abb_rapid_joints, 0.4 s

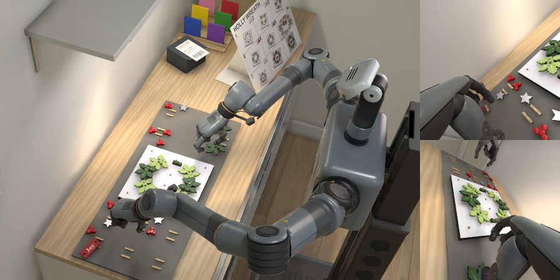R joints 31 71 -42 137 54 -60 30, 479 -122 54, 0 0 -100, 75 66 0, 30, tips 17 15 108, 27 78 109, 6 44 74, -13 40 65. L joints 107 86 -122 115 70 -31 51, 613 283 97, 0 0 -100, -98 20 0, 33, tips 17 -13 123, 27 -80 125, 6 -44 75, -13 -40 67. Torso joints 555. Base. Camera 241 1154 1486, 12 -67 -73, -96 -26 7
T_ROB_R: MoveAbsJ [30.5,71.0,-42.0,137.3,54.0,-59.8,29.6], vmax, fine, tool0;
T_ROB_R: g_MoveTo 29.8;
T_ROB_R: Set_thumb [17.1,14.5,107.9];
T_ROB_R: Set_index [26.8,77.9,108.8];
T_ROB_R: Set_middle [5.6,43.8,73.5];
T_ROB_R: Set_ring [-13.1,40.1,65.4];
T_ROB_L: MoveAbsJ [106.8,86.2,-122.3,114.9,70.0,-31.2,50.9], vmax, fine, tool0;
T_ROB_L: g_MoveTo 32.8;
T_ROB_L: Set_thumb [17.2,-12.7,123.4];
T_ROB_L: Set_index [26.6,-80.3,124.9];
T_ROB_L: Set_middle [5.6,-43.9,74.7];
T_ROB_L: Set_ring [-13.1,-40.5,66.7];
Set_torso [554.9];
Set_base [0.0,0.0,0.0];

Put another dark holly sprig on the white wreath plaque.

T_ROB_R: MoveAbsJ [26.8,84.2,-31.1,125.0,104.3,-56.1,-35.5], vmax, fine, tool0;
T_ROB_R: g_MoveTo 30.2;
T_ROB_R: Set_thumb [17.1,14.3,107.9];
T_ROB_R: Set_index [26.8,77.9,108.6];
T_ROB_R: Set_middle [5.6,44.1,73.9];
T_ROB_R: Set_ring [-13.3,40.1,65.9];
T_ROB_L: MoveAbsJ [106.8,86.1,-122.3,114.9,70.0,-31.2,50.9], vmax, fine, tool0;
T_ROB_L: g_MoveTo 32.6;
T_ROB_L: Set_thumb [17.3,-12.6,123.4];
T_ROB_L: Set_index [26.7,-80.1,124.3];
T_ROB_L: Set_middle [5.6,-43.8,75.3];
T_ROB_L: Set_ring [-13.1,-40.3,67.4];
